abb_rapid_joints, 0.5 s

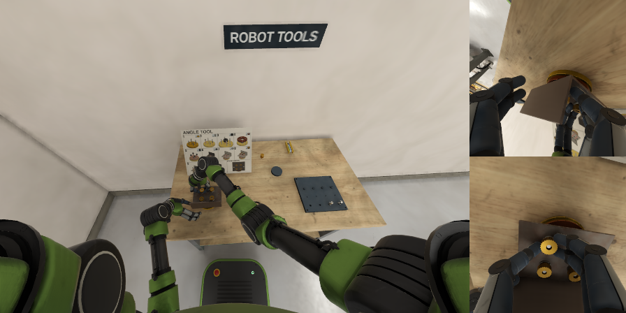R joints -37 31 60 38 -80 105, 507 190 70, -1 -1 -100, 33 -94 1, 15, tips 0 -16 145, 12 17 146, -12 14 146. L joints 21 -23 121 20 -64 -148, 393 210 87, 17 -61 -77, 76 58 -29, 69, tips 0 44 145, 12 -42 147, -12 -42 147. Torso joints 708. Base. Head 0 52. Camera 108 2 887, 62 0 -78, 0 -100 0
T_ROB_R: MoveAbsJ [-37.4,30.8,60.1,38.2,-79.5,104.9], vmax, fine, tool0;
T_ROB_R: g_MoveTo 15.0;
T_ROB_R: Set_thumb [0.0,-16.4,144.9];
T_ROB_R: Set_index [11.5,17.2,146.3];
T_ROB_R: Set_middle [-11.5,14.2,145.8];
T_ROB_L: MoveAbsJ [20.7,-22.7,121.0,19.7,-64.4,-148.3], vmax, fine, tool0;
T_ROB_L: g_MoveTo 69.4;
T_ROB_L: Set_thumb [0.0,44.2,145.5];
T_ROB_L: Set_index [11.5,-42.3,146.5];
T_ROB_L: Set_middle [-11.5,-42.3,146.5];
Set_torso [707.5];
Set_base [0.0,0.0,0.0];
Set_head [0.0,51.6];

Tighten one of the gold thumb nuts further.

T_ROB_R: MoveAbsJ [-41.3,23.3,72.2,14.3,-58.1,157.5], vmax, fine, tool0;
T_ROB_R: g_MoveTo 0.4;
T_ROB_R: Set_thumb [0.0,1.6,137.0];
T_ROB_R: Set_index [11.5,2.7,141.3];
T_ROB_R: Set_middle [-11.5,1.8,140.9];
T_ROB_L: MoveAbsJ [20.6,-22.7,121.0,19.6,-64.4,-148.2], vmax, fine, tool0;
T_ROB_L: g_MoveTo 69.3;
T_ROB_L: Set_thumb [0.0,43.2,145.5];
T_ROB_L: Set_index [11.5,-42.7,146.5];
T_ROB_L: Set_middle [-11.5,-42.7,146.5];
Set_base [0.2,-0.1,0.0];
